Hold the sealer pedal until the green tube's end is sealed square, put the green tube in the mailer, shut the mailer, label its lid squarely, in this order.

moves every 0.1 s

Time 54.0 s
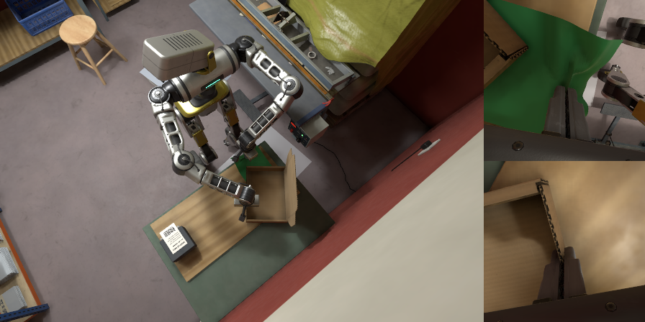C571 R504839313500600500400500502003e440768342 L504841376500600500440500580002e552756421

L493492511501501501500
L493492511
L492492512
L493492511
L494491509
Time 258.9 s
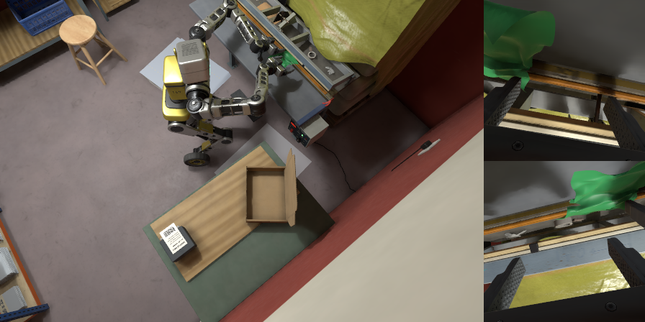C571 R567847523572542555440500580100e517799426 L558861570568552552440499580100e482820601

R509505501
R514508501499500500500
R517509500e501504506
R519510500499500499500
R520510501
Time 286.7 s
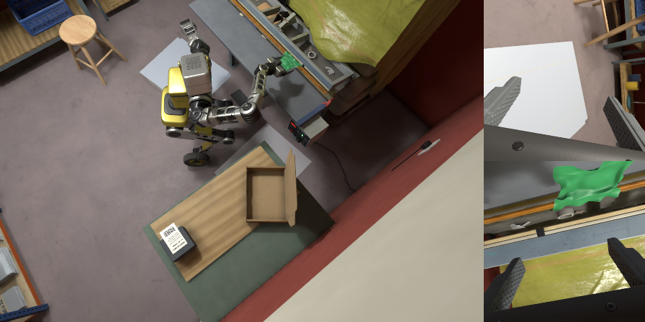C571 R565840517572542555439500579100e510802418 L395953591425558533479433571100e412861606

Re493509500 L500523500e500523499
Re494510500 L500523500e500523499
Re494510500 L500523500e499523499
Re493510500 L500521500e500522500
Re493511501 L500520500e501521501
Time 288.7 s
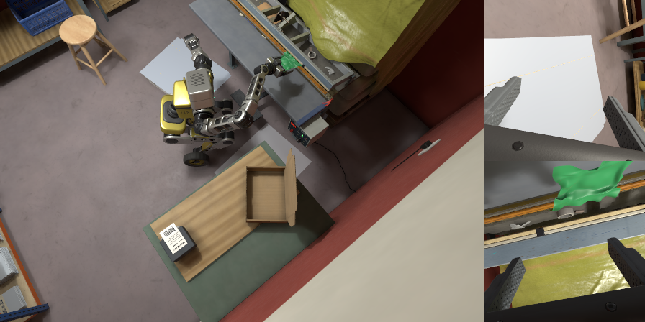C571 R565839517572542555439500579100e501821419 L395984590426558533479433571100e413893606

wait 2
L501502500
L508509500500497498500
L521521497500492493500e495513493
L537533494500484487500e492520488
L553542490501476481500
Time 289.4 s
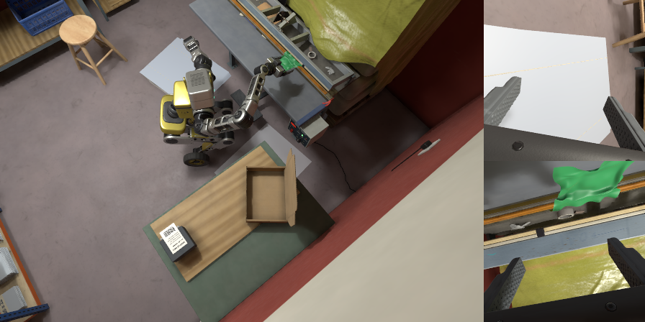C571 R565840517572542555439500579100e501821419 L404992589428565524464436568100e411898603

L570546483503466473500
L583541478504457468500e507520492
L588530477504454469500e513511498
L590518479502453471500e515507501
L589508482499452473500e513505502
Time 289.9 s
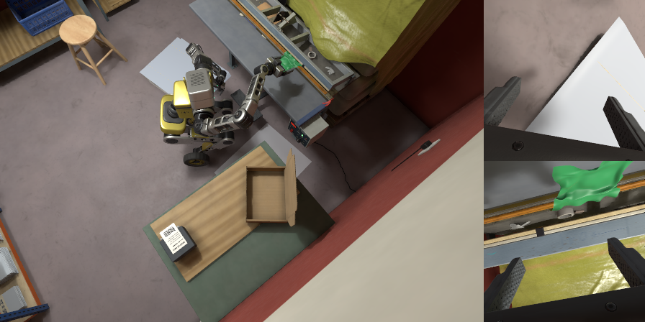C571 R565839517572542555439500579100e501821419 L446999578468594487405469511100e415908599

L587500488496453476500e512505502
L580493493494458480500e511504502
R500500500 L569489496493464483500e510503501
L553488499493472487500e507502501
L534490500495482491500
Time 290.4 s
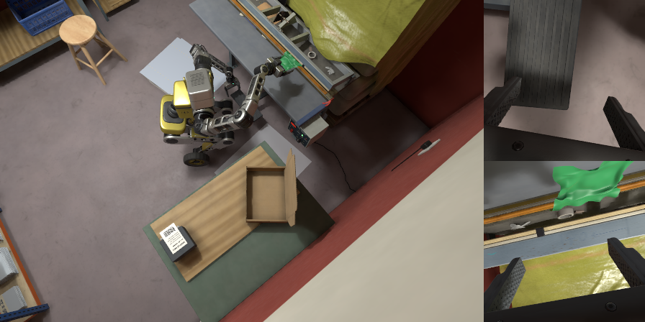C571 R565840517572542555439500579100e501821419 L483999575514595472415498448100e421910600

L517495500497491496500e502500501
L505498500499497498500
hold
hold
hold
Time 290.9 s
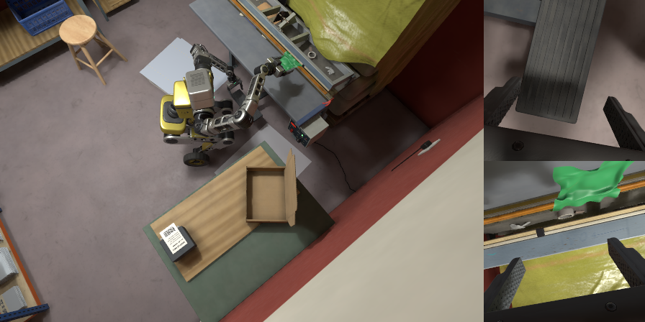C571 R565840517572542555439500579100e501821419 L490999575524593471422501438100e421910600

L501504500500500500472
L502508500500500500460
L502509500500500500460
L501509500500500501460
L502510501500500500460
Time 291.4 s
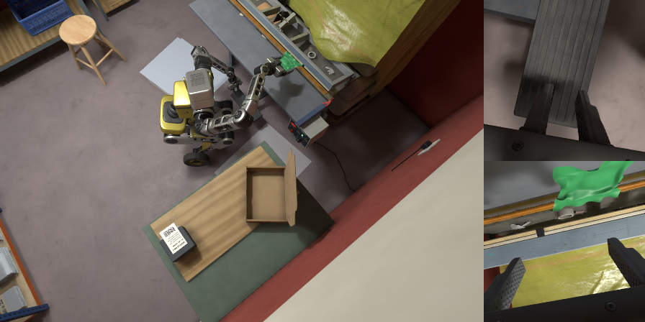C571 R565840517572542555439500579100e501821419 L491999575523593471422500438018e422913598

L502510501500500500472
L500510500
L500510500
L500511501
L500511500
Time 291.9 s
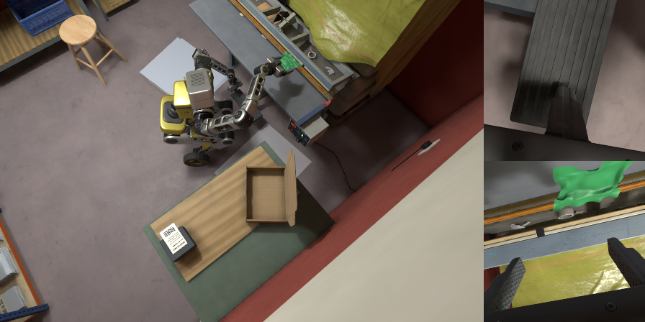C571 R565840517572542555439500579100e501821419 L491999575523593471422500438000e424917595

L500510500
L500509500
L501508501
L501510500
L501514500
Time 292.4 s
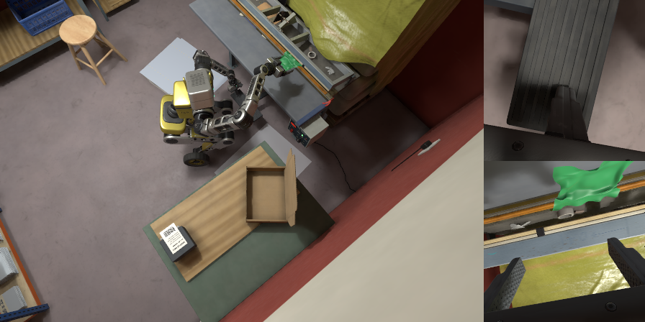C571 R564840517572542555439500579100e501821419 L491999575523593471422500438000e425919594

L500518500
L500521500
L501521501
L501520501
L501519501
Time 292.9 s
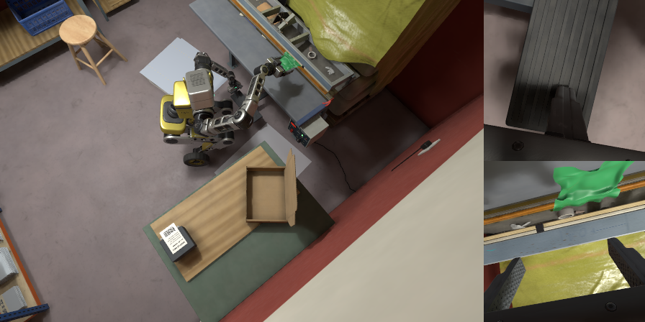C571 R564840517572542555439500579100e501821419 L491999575522593470421499438000e426922592

hold
L502513501
hold
hold
L501514501
L500517500
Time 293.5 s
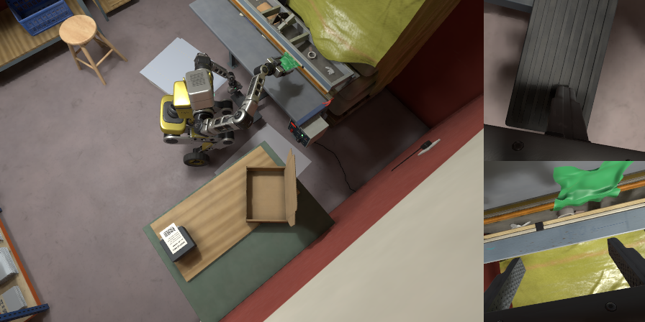C571 R564840517572542555439500579100e501821419 L490999575523593470421499438000e427922591

L500518500
L499518500
L499519499
L498519499
hold
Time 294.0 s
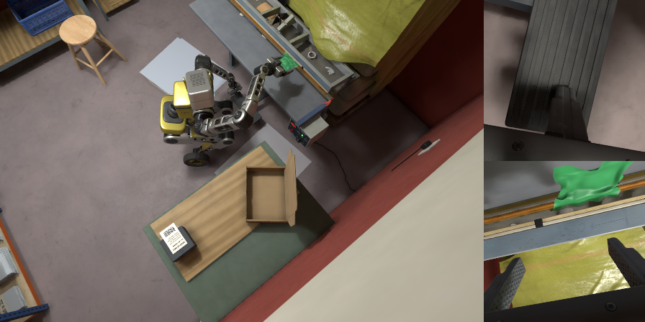C571 R564840517572542555439500579100e501821419 L490999575524593471421500438000e428924589

hold
hold
L498516498
L497520498
L497522498
L496522497
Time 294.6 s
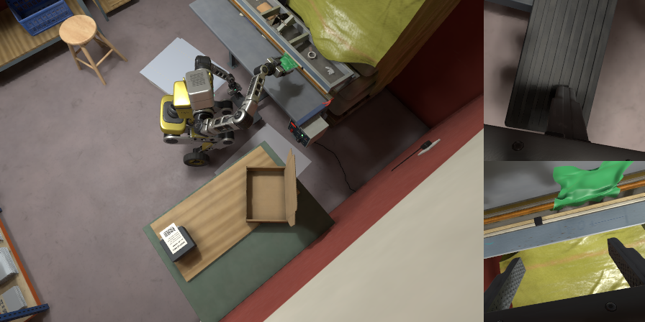C571 R564840517572542555439500579100e501821419 L490999575524593471421501438000e429926587

L496521497
L496521497
L496521496
L496520496
hold
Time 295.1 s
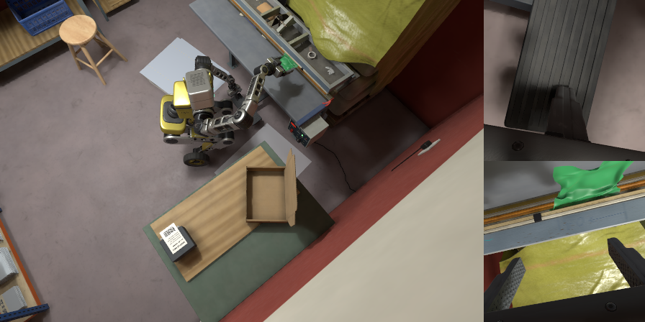C571 R564839517572542555439500579100e501821419 L490999575525593471421502438000e430928585

hold
hold
L495516496
L495518496
hold
hold
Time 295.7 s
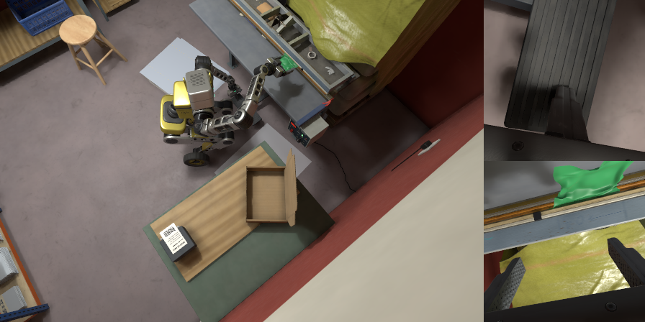C571 R564839517572542555439500579100e501821419 L490999575525593472422502438000e431929584

hold
L494516496
L494518496
hold
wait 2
L493517496
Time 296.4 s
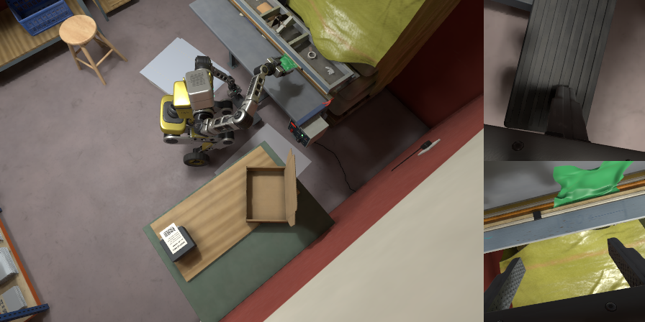C571 R564839517572542555439500579100e501821419 L490999575525592472422502438000e431929583

L493519495
hold
hold
hold
L493517495
L492519495
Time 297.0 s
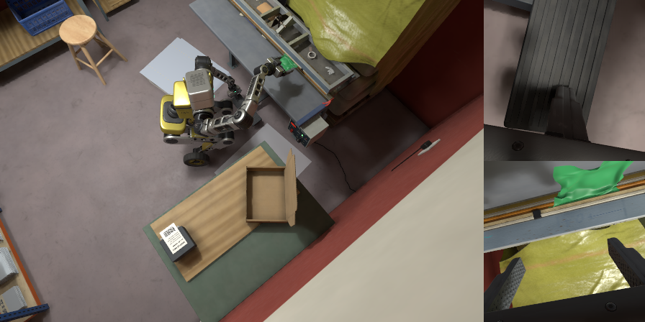C571 R564839517572542555439500579100e501821419 L490999575526592472422503438000e432930583

hold
hold
L492516495
hold
hold
L492518495
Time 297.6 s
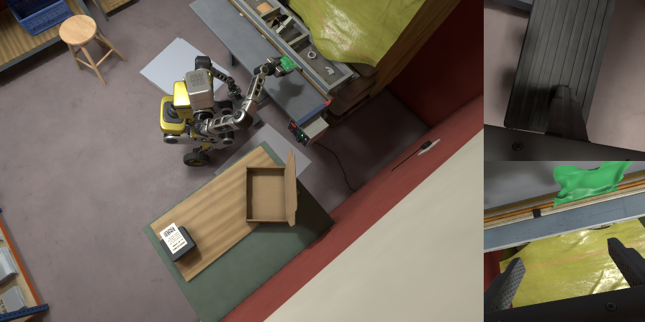C571 R564839517572542555439500579100e501821419 L490999575526592472422503438000e432930582

L492519494
L492518494
hold
hold
L492518494
L492519494
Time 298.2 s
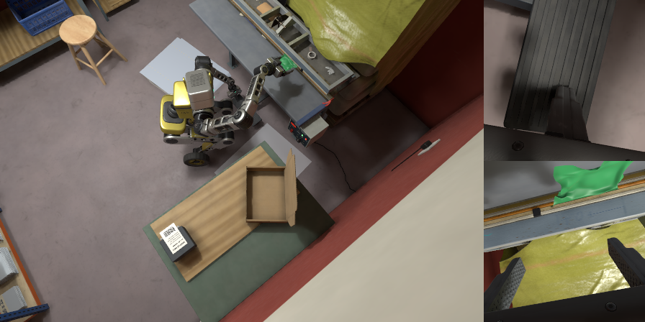C571 R564839516572542555439499579100e501821419 L490999575526592472422503438000e433931581

L492519494
hold
hold
hold
hold
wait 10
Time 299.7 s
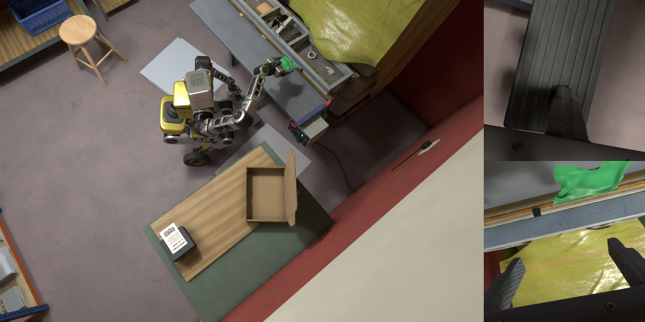C571 R564839516572542555439499579100e501821419 L490999575526592472422503438000e433931581

hold
hold
hold
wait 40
L493515494
L493511495
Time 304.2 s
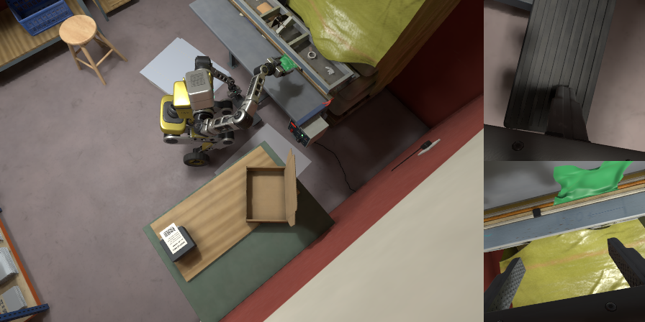C571 R564839517572542555439500579100e501821419 L490999575526592472422503438000e432931582

L493509495
L493505496
L494502497
L495501497
L496500497
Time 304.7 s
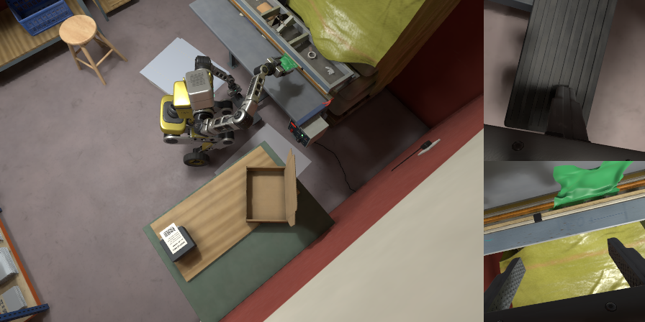C571 R564839517572542555439500579100e501821419 L490999574525592471422502438000e430927586

L497499498
L498499498
L498499498e498500499
L498498498
L498499498
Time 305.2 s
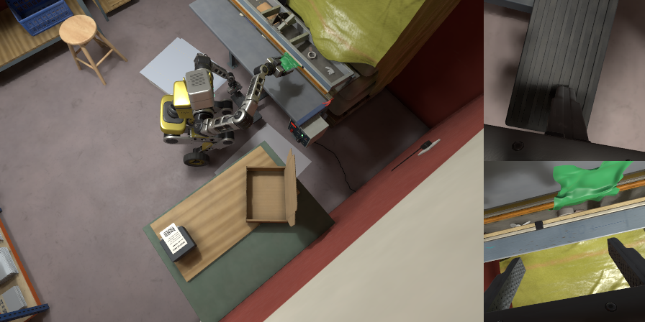C571 R564839517572542555439500579100e501821419 L490999575524593471422501438000e426923590

L498500498
L498500498
L498500498
L498501497
L497501497
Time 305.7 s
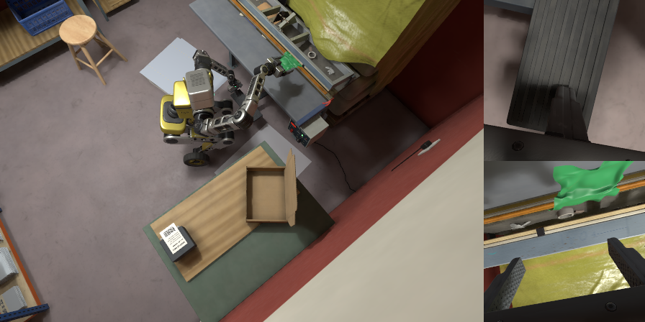C571 R565840517572542555439500579100e501821419 L491999575524593471422501438000e425919594

L497499496
L497492496
L500482499
L501477500
L500477499
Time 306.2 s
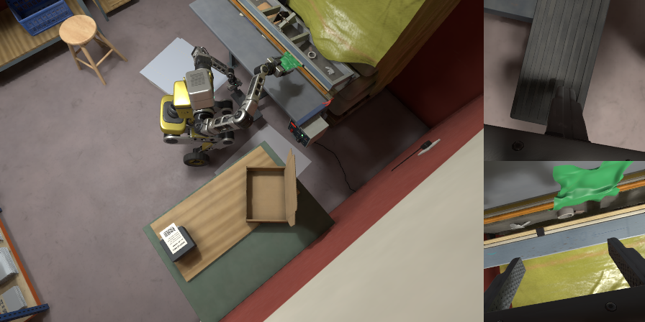C571 R565839517572542555439500579100e501821419 L490999574523593471422500438000e423914598

L499486499
hold
L500500499
hold
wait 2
L493503500500501502500
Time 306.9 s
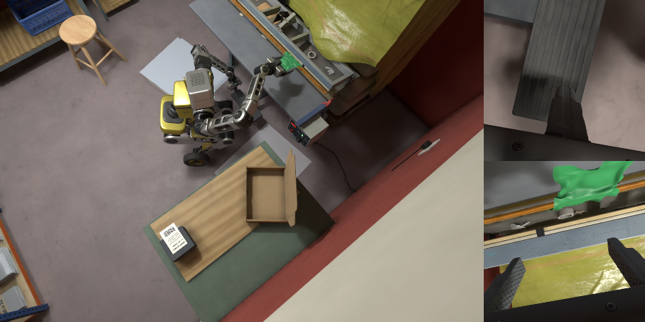C571 R565840517572542555439500579100e501821419 L490999574523593471422500438000e422911599

L477507501500502507500e496499499
L455511502500505515500
L431512501501512521500e491493502
L410508501502523526500e488490503
L393499504501533529500e488487504
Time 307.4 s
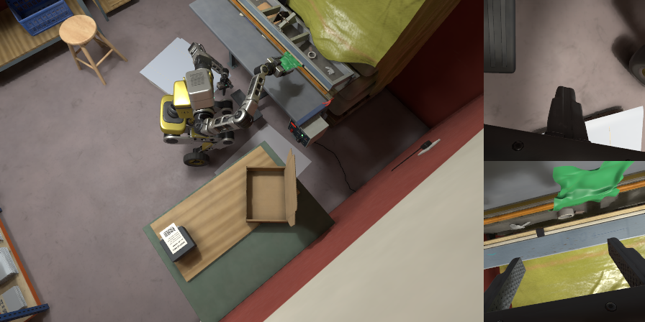C571 R565840517572542555439500579100e501821419 L456999575483595473413472459000e418908600

L382486510498539533500e489483506
L377471515495541536500e489482507
L382456521492541539500e490481507
L401448526489542536500e493482506
L433452527485546527500e497484506
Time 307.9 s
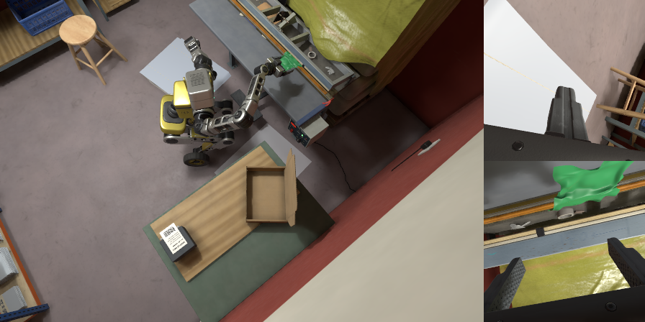C571 R565840517572542555439500579100e501821419 L398992585420560503442423527000e413898604

L461461524481546519500e499487505
L482472520481540513500e500491504
L501490510485529504500
L513503501489518497500
L513505499493510496500
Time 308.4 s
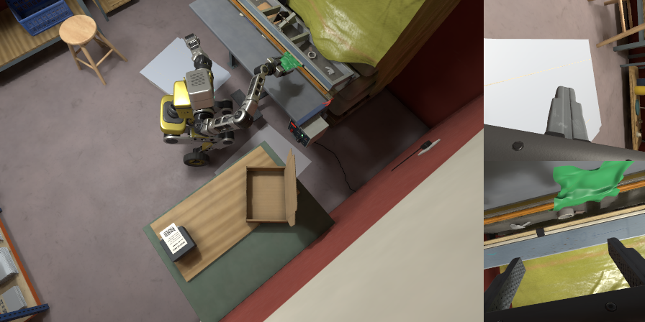C571 R565840517572542555439500579100e501821419 L394984591424556532478431569000e414893606

L506502500
hold
L500501499
hold
hold
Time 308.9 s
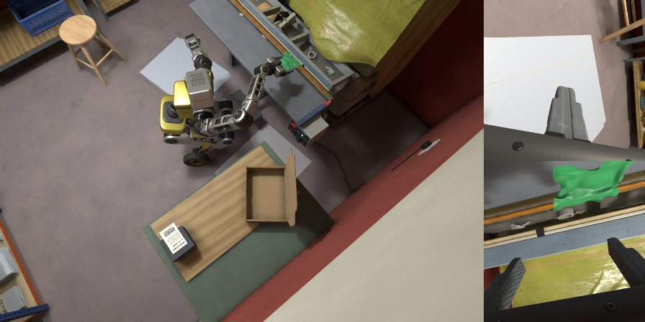C571 R565840517572542555439500579100e501821419 L395985591425558533480433571000e414893606

L500499500e497499499
R500501500e501497499 L500497500e497497499
L500495500
Re502495499 L500494500e500493500
Re502493499 L500491500e499491499
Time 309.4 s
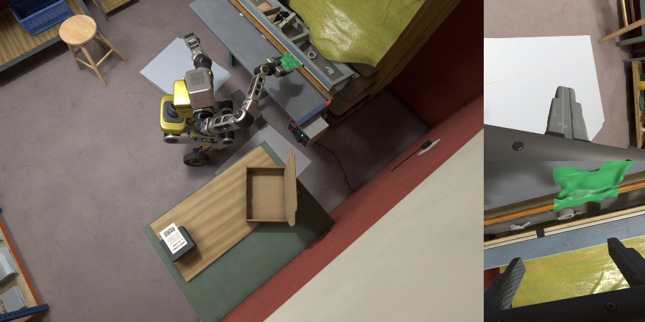C571 R565840517572542555439500579100e501820419 L395982591425558533480433571000e414891606

Re502491499 L500489500e499489499
Re503491499 L500488500e500488500
Re503490499 L500486500e500486500
Re504489499 L500485500e500484500
R500501500e504488499 L500483500e500483500
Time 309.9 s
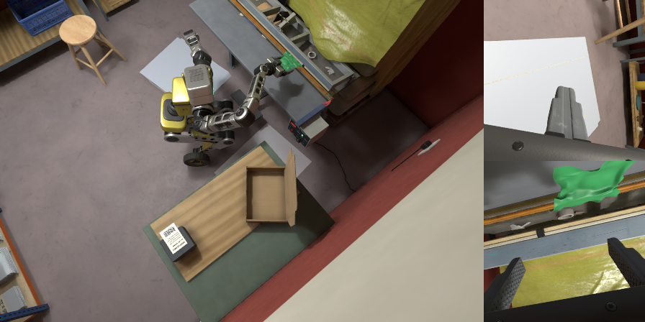C571 R565840517572542555439500579100e503815418 L395975591425558533479433571000e413884606

Re505487499 L500482500e499481500
Re505488499 L500481500e499480500
Re506488500 L500480500e500480500
Re506488500 L500478500e500478500
Re507488500 L500478500e500477500
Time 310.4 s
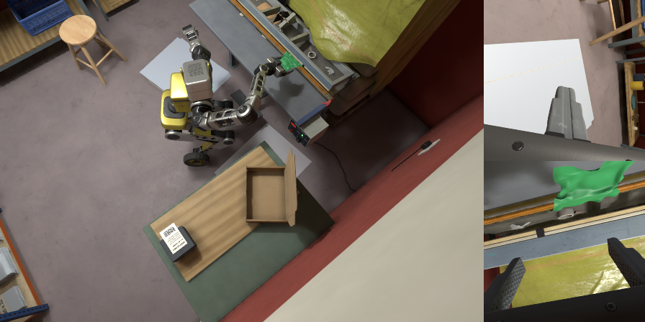C571 R565840517572542555439500579100e505808418 L395965591425558533479433571000e414873606

Re507489500 L500478500e500477500
Re507490500 L500477500e500477500
Re507490500 L500477500e500477501
Re507490500 L500477500e501477501
Re507491501 L500478500e500477500
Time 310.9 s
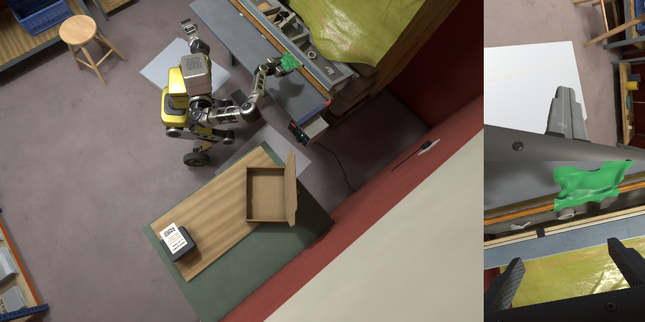C571 R565840517572542555439500579100e509802418 L395952591425558533479433571000e414861606

Re507491501 L500478500e499478500
Re506492501 L499478500e499478500
Re506493501 L500479500e500479500
Re506493501 L500481500e500480500
Re506493501 L500482500e499481499
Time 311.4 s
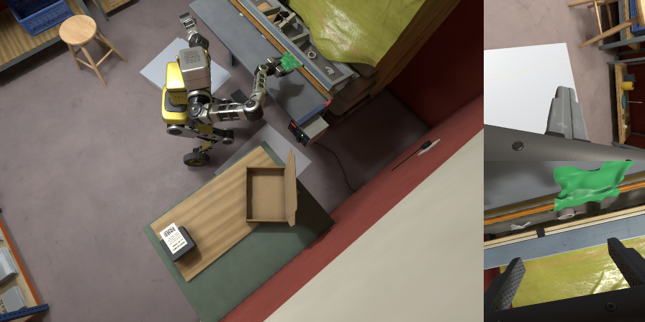C571 R565840517572542555439500580100e513798418 L395940591425558533479433571000e414849606

Re505494501 L500483500e499482499
Re504494501 L500484500e499484499
R500500500e503495501 L500486500e499486500
Re503496501 L500487500e500487500
R500499500e502497500 L500489500e500489500
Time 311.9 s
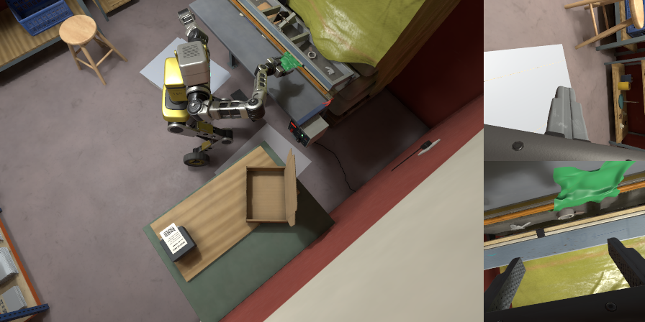C571 R565840517572542555439500579100e515795419 L395932591425558533480433571000e413841606

Re502497500 L500491500e500490500
L500493500
L500494500
Re500499500 Le499497500
hold
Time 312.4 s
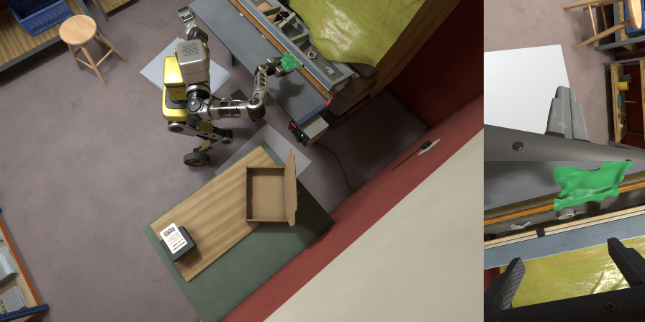C571 R565840517572542555439500579100e515794419 L395929591425558533479433571000e414838606

hold
hold
hold
R500502504498500502496
R500505508496500504500
